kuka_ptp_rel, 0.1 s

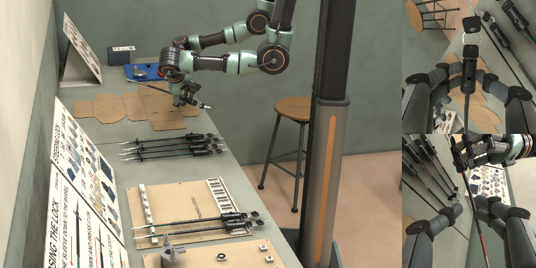R joints 8 0 67 74 -81 -90, 461 -14 185, 7 95 -30, 25 27 93, 16, tips 0 -17 145, 12 16 147, -12 16 147. L joints 2 1 89 41 -99 -115, 397 90 159, -14 -64 -76, 43 65 -63, 15, tips 0 17 145, 12 -16 145, -12 -16 145. Torso joints 931. Base. Camera 213 1824 804, 7 -91 -41, -100 -8 1

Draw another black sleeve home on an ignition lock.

R: PTP_REL {A1 -1.50, A2 0.23, A3 1.74, A4 1.24, A5 3.15, A6 -1.71}
R: GRIP(16.3)
L: PTP_REL {A1 -1.81, A2 2.62, A3 1.69, A4 0.66, A5 1.15, A6 2.04}
L: GRIP(0.7)
